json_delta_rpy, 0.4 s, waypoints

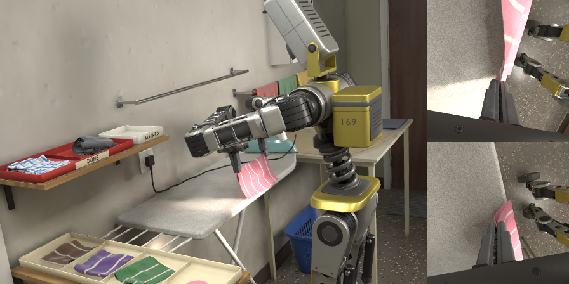R 380 -208 982, -13 0 -99, -99 -1 13, 2. L 380 15 984, -13 0 -99, -99 0 13, 2. Base. Camera -522 1469 1513, 55 -80 -24, -83 -54 -10

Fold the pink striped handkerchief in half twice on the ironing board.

{"right": {"position": {"x": 31.2, "y": -0.8, "z": -25.2}, "rotation": {"roll": 0.0, "pitch": 3.4, "yaw": 0.0}, "grip": 0.01}, "left": {"position": {"x": 32.0, "y": 0.2, "z": -26.4}, "rotation": {"roll": 0.0, "pitch": 3.4, "yaw": 0.0}, "grip": 0.00}, "base": {"forward": 0.1, "left": -0.1, "turn_left": 0.0}}
